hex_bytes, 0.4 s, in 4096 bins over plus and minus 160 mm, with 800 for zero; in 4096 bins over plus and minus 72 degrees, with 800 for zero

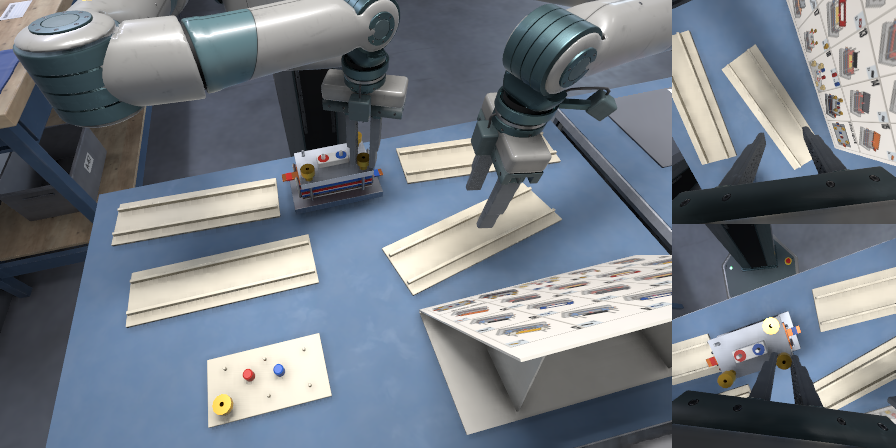R 27 489 490, 0 100 0, 97 0 -25, 25. L 215 474 363, 0 100 0, 1 0 -100, 68. Base. Camera 603, -4 82 57, 100 5 0

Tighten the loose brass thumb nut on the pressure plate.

8027FE8067FF7FF7A0AD5800800800800800800783800800800
